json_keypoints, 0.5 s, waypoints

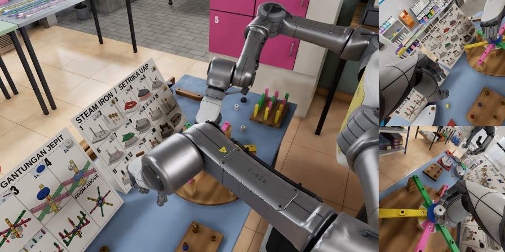R 499 208 124, 0 -1 -100, -3 100 -1, 24, tips 15 28 134, 26 69 135, 7 68 135, -11 46 61. L 484 533 244, 0 0 -100, -92 40 0, 32, tips 15 -27 134, 25 -75 135, 7 -75 135, -11 -44 71. Base. Camera 205 849 804, 38 -65 -66, -87 -48 -2
{"right": {"points": [498.7, 208.9, 243.6, 499.7, 186.2, 123.7, 498.5, 230.2, 123.5], "thumb": [14.8, 27.9, 134.3], "index": [25.8, 68.5, 135.3], "middle": [7.1, 67.8, 135.2], "ring": [-10.8, 46.5, 61.4]}, "left": {"points": [483.2, 533.0, 363.8, 459.6, 543.4, 243.7, 507.4, 522.5, 243.8], "thumb": [14.6, -26.5, 134.2], "index": [25.3, -74.8, 135.1], "middle": [6.7, -75.2, 135.4], "ring": [-10.8, -43.6, 71.4]}, "base": [0.0, 0.0, 0.000]}

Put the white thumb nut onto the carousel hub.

{"right": {"points": [498.9, 209.0, 243.9, 498.4, 194.0, 124.0, 499.6, 222.5, 123.8], "thumb": [13.9, 35.4, 132.3], "index": [25.4, 64.0, 133.7], "middle": [6.7, 64.7, 133.9], "ring": [-10.8, 46.5, 61.5]}, "left": {"points": [483.1, 533.4, 364.0, 458.8, 543.3, 243.9, 507.5, 522.2, 244.0], "thumb": [14.4, -25.8, 134.2], "index": [25.3, -74.0, 135.1], "middle": [6.7, -75.6, 135.4], "ring": [-10.8, -43.6, 71.5]}, "base": [0.3, -0.2, 0.000]}
